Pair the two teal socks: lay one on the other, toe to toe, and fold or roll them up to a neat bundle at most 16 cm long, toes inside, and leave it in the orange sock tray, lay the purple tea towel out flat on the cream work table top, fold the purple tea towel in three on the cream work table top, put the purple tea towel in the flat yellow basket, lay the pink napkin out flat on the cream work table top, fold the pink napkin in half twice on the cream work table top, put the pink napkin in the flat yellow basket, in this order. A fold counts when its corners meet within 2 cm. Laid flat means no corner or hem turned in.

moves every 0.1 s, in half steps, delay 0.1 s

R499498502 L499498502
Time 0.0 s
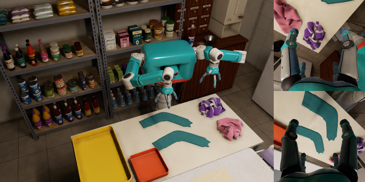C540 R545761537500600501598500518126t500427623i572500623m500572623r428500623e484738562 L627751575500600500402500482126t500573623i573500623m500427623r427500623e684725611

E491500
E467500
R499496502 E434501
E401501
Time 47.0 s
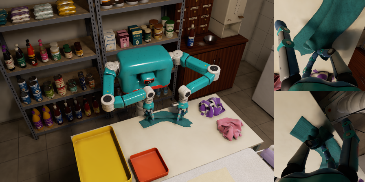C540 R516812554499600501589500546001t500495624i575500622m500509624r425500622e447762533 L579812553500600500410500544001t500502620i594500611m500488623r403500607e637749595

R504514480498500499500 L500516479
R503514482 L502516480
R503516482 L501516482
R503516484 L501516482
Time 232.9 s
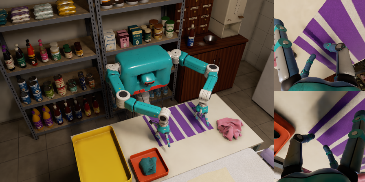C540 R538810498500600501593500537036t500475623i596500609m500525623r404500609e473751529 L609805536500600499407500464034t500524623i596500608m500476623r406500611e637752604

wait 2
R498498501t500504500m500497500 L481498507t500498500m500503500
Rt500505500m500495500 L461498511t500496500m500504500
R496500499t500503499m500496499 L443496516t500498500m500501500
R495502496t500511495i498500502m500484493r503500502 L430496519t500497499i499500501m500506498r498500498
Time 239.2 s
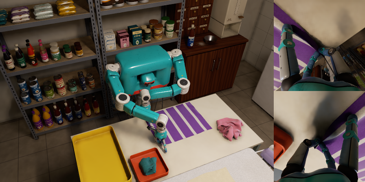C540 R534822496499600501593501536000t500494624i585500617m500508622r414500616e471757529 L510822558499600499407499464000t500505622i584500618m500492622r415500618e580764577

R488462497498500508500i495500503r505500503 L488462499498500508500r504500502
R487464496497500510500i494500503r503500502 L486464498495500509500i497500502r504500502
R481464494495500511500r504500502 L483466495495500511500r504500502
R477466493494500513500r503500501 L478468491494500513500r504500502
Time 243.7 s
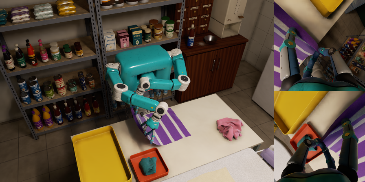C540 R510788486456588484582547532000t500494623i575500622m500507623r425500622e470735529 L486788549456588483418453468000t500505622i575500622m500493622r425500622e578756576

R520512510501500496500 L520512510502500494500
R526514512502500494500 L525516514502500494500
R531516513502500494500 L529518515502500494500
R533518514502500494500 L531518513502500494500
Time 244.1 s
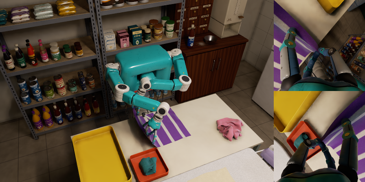C540 R514791488458590485584544533000t500494623i575500622m500507623r425500622e472737529 L490791551459590484416456468000t500505622i575500622m500492622r425500622e581757576

R533518514502500494500 L531518513502500494500e522516502
R531516513502500492500e521508506 L531514513502500494500
R533514516502500492500 L531512515504500495500
R535510515502500494500 L533512516504500493500
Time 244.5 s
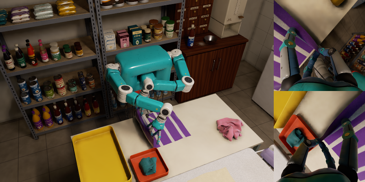C540 R522796491463592487586539533000t500494623i575500622m500507623r425500622e478740531 L498796553463592485414461467000t500505622i575500622m500493622r425500622e588760577

R537514517502500494500 L533514516502500492500
R533516514502500494500 L533514516502500494500
R531516513502500494500 L531516515502500494500
R531518513502500492500 L531520515502500492500
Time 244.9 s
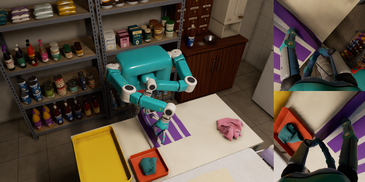C540 R530799494467594489587535534000t500494623i575500622m500507623r425500622e484743534 L505800557468594487413465466000t500505622i576500622m500493622r425500622e593761578

R529520515502500492500 L531522515505500491500
R527522514503500490500 L530524513505500491500
R528524512503500490500 L530526513503502490500
R526526512503500490500 L530526511503500490500
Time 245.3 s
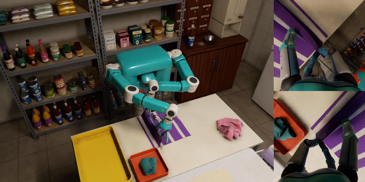C540 R537805497473596491589528534000t500495623i575500622m500507623r425500622e488747536 L512805559474596490411472466000t500505622i576500622m500493622r425500622e597762579

R526526512503498490500 L526526510505500491500
R522526511503500490500 L522526511505500491500
R522526511503500490500 L520528510503500490500
R520528510503500490500 L519530512502500492500
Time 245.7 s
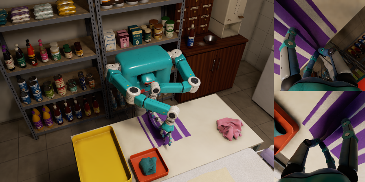C540 R542811499480598493591522535000t500495623i575500622m500507623r425500622e490751537 L518812561480598492409479465000t500505622i576500622m500493622r425500622e599764580

R516528509502500492500 L518528510502500492500
R514526508504500493500 L515528506502500492500
R511518505502500494500 L509520505502500494500
R507514504501500496500 L505512506501500496500
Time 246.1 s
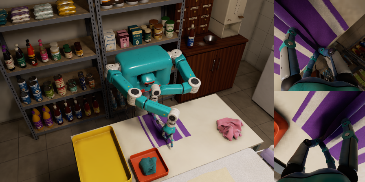C540 R546817500485599495592515536000t500495623i575500622m500507623r425500622e491755539 L522818563486599494408485464000t500505622i576500622m500493622r425500622e600766581

L503504505
R501500502501500498500 L501500502
hold
hold
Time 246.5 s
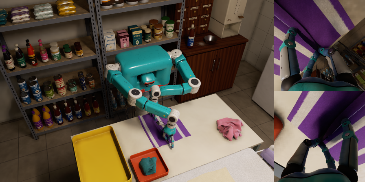C540 R547819501487599496592514536000t500495623i575500622m500508623r425500622e492756539 L523820563487599494408486464000t500505622i576500622m500493622r425500622e600767581

R499496502
hold
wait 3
R488498499495500511500 L487500496495500509500
R478500496492500521500 L478500491492500519500
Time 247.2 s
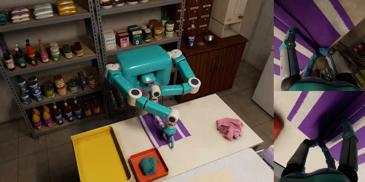C540 R547819500486599495592515536000t500495623i575500622m500508623r425500622e492756539 L522820563486599494408485465000t500505622i576500622m500493622r425500622e600767581

R484500497494500515500 L485500494494500515500
R494498500498500506500 L494498498
L498498501499500502500
hold
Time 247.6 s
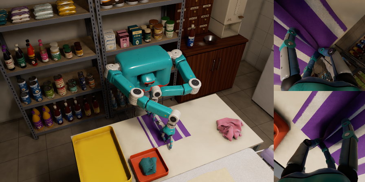C540 R544819500477597492590524535000t500495623i575500622m500507623r425500622e495756541 L519820562478597491409476465000t500505622i576500622m500493622r425500622e602769582

hold
hold
hold
hold
hold
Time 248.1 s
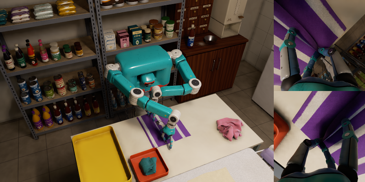C540 R544819500477597492590524535000t500495623i575500622m500507623r425500622e495756541 L519820562477597491409476465000t500505622i576500622m500493622r425500622e602770582

hold
hold
hold
hold
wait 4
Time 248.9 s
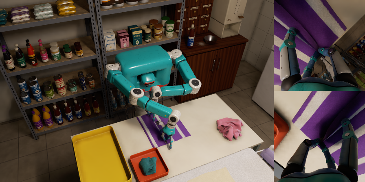C540 R544819500477597492590524535000t500495623i575500622m500507623r425500622e494756541 L519820562477597491409476465000t500505622i576500622m500493622r425500622e602770582

hold
hold
hold
hold
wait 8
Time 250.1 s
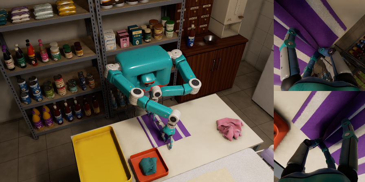C540 R544819500477597492590524535000t500495623i575500622m500507623r425500622e494756541 L519820562477597491409476465000t500505622i576500622m500493622r425500622e602770582

hold
hold
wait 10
R499486502 L501488502
R501478502 L503480503
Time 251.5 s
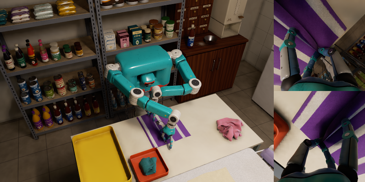C540 R544819500477597492590524535000t500495623i575500622m500507623r425500622e494756541 L519820562477597491409476465000t500505622i576500622m500493622r425500622e602769582

R502476501 L503476503
R502480501 L503478503
R502486501 L501484502
hold
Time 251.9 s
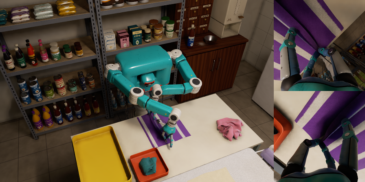C540 R544815500477597492590524535000t500495623i575500622m500507623r425500622e495754541 L520816562477597491410476465000t500505622i576500622m500493622r425500622e603767582

hold
R499496502
hold
Rt500513492m500482488 Lt500489493m500516490r499500500
Rt500503496i506500497m500492494r494500497 Lt500498497i506500497m500507495r493500497
Rt500487500i512500494m500509499r486500492 Lt500513500i514500492m500490500r486500492
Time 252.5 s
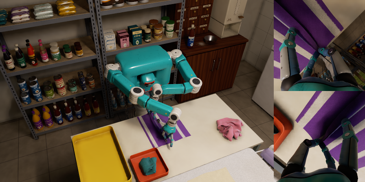C540 R544815500477597492590524535000t500495623i576500622m500508623r425500622e495754541 L520815562477597491410476465000t500505622i576500622m500493622r424500622e603767582

Rt500479500i519500488m500520500r484500490 Lt500522501i515500491m500479502r481500488
Rt500477501i515500489m500522502r486500490 Lt500522502i511500493m500477503
Rt500487501m500515502r490500493 Lt500513501i509500493m500485502
Rt500495500i503500497 Li506500495
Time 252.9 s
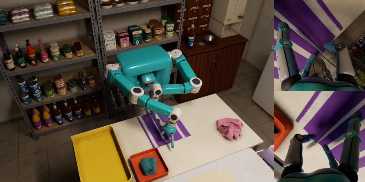C540 R544815500477597492590524535041t500472623i593500612m500526623r406500610e495754541 L520815562477597491409476465041t500528623i592500612m500473623r405500610e603767582

Ri503500497 Lt500501500
Ri502500498 Li502500498r499500499
Ri502500498
Ri504500496
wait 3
R499486502501500496500 L499486502501500496500
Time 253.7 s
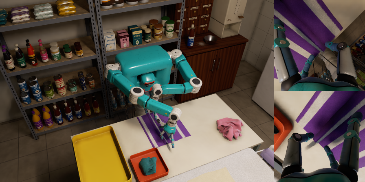C540 R544815500477597492590524535043t500471623i592500612m500528623r404500609e495754541 L520815562477597491409476465044t500529623i596500608m500471624r404500608e603767582

R499474502502500492500e482478484 L499474502502500492500
R499464502503500490500 L499466502503500490500
R499462502503500490500 L501462502503500490500
R501466502505500491500 L501466502505500491500
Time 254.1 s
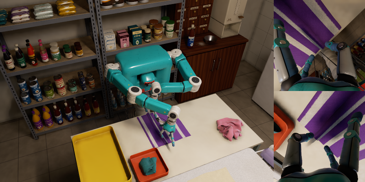C540 R545810500482598494592519536043t500471623i592500612m500528623r404500609e491750539 L520810562483598493408481465044t500529623i596500608m500471623r404500608e601763581

R499470502504500493500 L498470501504500493500
R499482502 L498482501
R499492502 L499492502501500498500
hold
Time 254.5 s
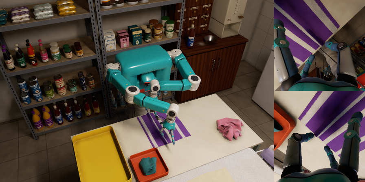C540 R545805500486599496592514536043t500471623i592500612m500528623r404500609e488747536 L521806562487599495408486464044t500529623i596500608m500471624r404500608e598758579

L499498502
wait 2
R499498502
R499500502
hold
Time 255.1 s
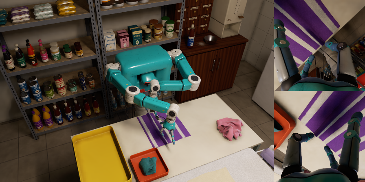C540 R545805500486599496592514536043t500471623i592500612m500528623r404500609e488747536 L521806563487599495408486465044t500529623i596500608m500471623r404500608e598758579

hold
hold
R491498502501500498500t500505500m500495500 L493500496t500495500m500506500
R483502501 L489502488501500498500
R472506502501500496500t500505500m500494500 L482506482501500496500t500495500m500506500
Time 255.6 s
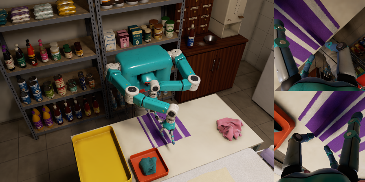C540 R544806500487599496592513536039t500474623i592500612m500527623r404500609e487747536 L520806562487599495408486464039t500527623i596500608m500473624r404500608e598758579

R470510504502500494500t500505500m500494500 L479510479502500494500t500495500m500506500
R470512502502500494500t500505500m500494500 L478514481502500494500t500495500m500506500
R471514500502500494500t500505500m500494500 L480516484502500494500t500495500m500506500
R475516499502500494500t500505500m500494500 L481516486502500494500t500495500m500506500
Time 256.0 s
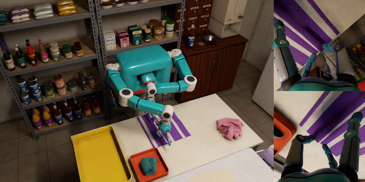C540 R537809500491600497593509536024t500481623i592500612m500519624r404500609e475749530 L515810557492600497407491464025t500520623i596500608m500481624r404500608e590758577

R480518498502500494500t500505500m500494500 L484518491502500494500t500495500m500506500
R484522497504500495500t500505500m500494499 L485522495502500494500t500495500m500506500
R488524499504500495500t500505500m500494499 L488524497502500494500t500495500m500507499
R490524499502500492500t500505500m500494500 L490524497502500494500t500495500m500507499
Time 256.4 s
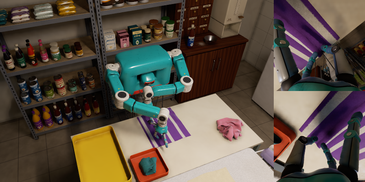C540 R534815499495600499593505536011t500487623i592500612m500512623r404500609e470752528 L512815555496600499407496464012t500513623i596500608m500488624r404500608e584760576

R490522499502500492500t500505500m500495500 L492524498502500494500t500495500m500506500
R494518500t500505500m500495500 L494520498502500494500t500495500m500505500
R498512499501500498500t500505500m500494500 L498514501t500495500m500506500
R500506500501500498500t500505500m500495500 Lt500494500
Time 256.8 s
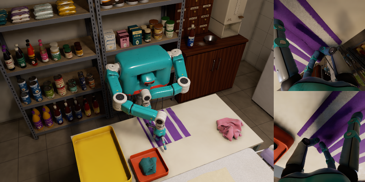C540 R532819499499600501593501536001t500493623i592500612m500507623r404500609e467755528 L511819554500600500407500464001t500508624i596500608m500493624r404500608e580761576

Rt500502499i504500497m500496498 Lt500497499m500505498
Rt500507496i502500498m500489494r502500501 Lt500492495i499500501m500512493r503500502
Rt500512492i499500501m500482488r504500504 Lt500490494i497500502m500515491r505500504
Rt500515491i495500504m500479486r505500504 L499498502t500485491i495500504m500521485r505500504
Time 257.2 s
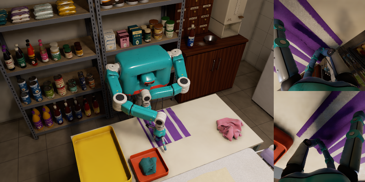C540 R532820499500600501593500536000t500495623i594500611m500504623r406500610e467756528 L511820555500600500407500464000t500505623i595500609m500496624r406500610e580762576

Ri495500504r505500504 Li495500504m500521485r505500504
R501500502i495500504r505500504 L499502502i495500504r505500504
R501504502i495500504r505500504 L501506502i495500504r506500504
R501506502i495500504r506500504 L501506502i494500504r506500504
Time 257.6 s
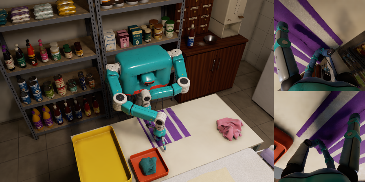C540 R533820499500600501593500536000t500496623i588500615m500504623r411500615e467756528 L511821555500600500407500464000t500504623i589500614m500496623r412500615e580762577

R501504502i497500502r506500504 L501504502i494500504r506500504
R501502502i498500501 L501502502i494500503r506500503
Rr504500502 Li494500503r506500503
Ri498500501 Li495500503r506500503
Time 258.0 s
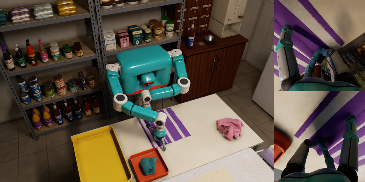C540 R533821499500600501593500536000t500496623i584500618m500504623r417500618e468757528 L512822555500600500407500464000t500504623i583500618m500496623r419500619e580763577

Ri496500502r503500501 Lr505500502
R499496502i496500502r504500502 L501498502i497500502r504500502
R505496504i496500502r504500502 L507498504i496500502
R511496505i496500502r504500502 L512498508
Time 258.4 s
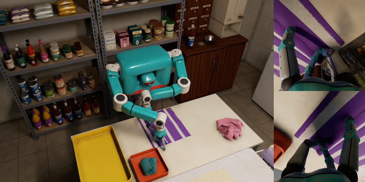C540 R533821499500600501593500536000t500496623i580500620m500504623r422500621e468757528 L512822555500600500407500464000t500504623i578500621m500496623r424500622e581763577

R518498510i496500502 L518498510e518508503
R522498511 L520498510
R526498512i498500501 L522498511
R524498511i498500501 L524498511m500523487
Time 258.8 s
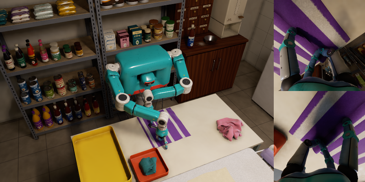C540 R537822501500600501593500536000t500496623i577500621m500504623r424500622e471757529 L516822557500600500407500464000t500504623i576500621m500496623r425500622e585764577

R524496511 L524498511
R524496511i499500500 L524498511m500523486
R525496514 L524498511t500486491m500523485
R522496511 L522498509
